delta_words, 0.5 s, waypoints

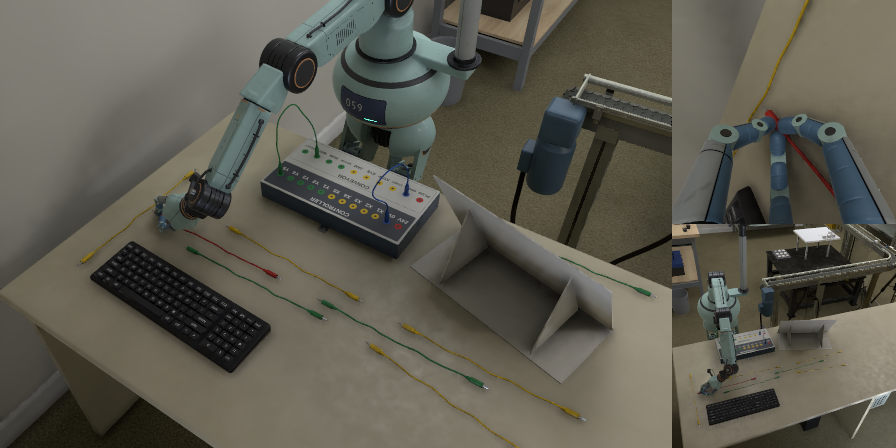R -441 1142 1139, -61 67 42, 55 74 -38, 10, tips 0 -20 147, 11 -5 141, -6 -5 139. Base. Camera 1147, 0 71 70, 100 0 0

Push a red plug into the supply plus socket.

R right 85 up 45 near 12 tipnear 4 ccw 7 tipright 7 close 3t500503499i482501490m515499490 B500500500
